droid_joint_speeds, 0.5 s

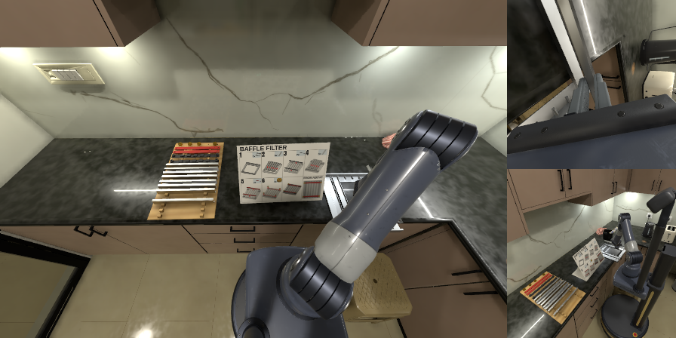R joints 43 53 102 -113 40 62, 347 -440 111, 1 -80 -60, 1 -60 80, 11. Torso joints 575. Base. Head 0 52. Camera 17 152 787, 62 0 -78, 0 -100 0

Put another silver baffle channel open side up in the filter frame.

[0.04, 0.18, -0.11, -0.12, 0.05, 0.10, 1.00, 0.000, 0.000, 0.000, 0.000, 0.00, 0.00]
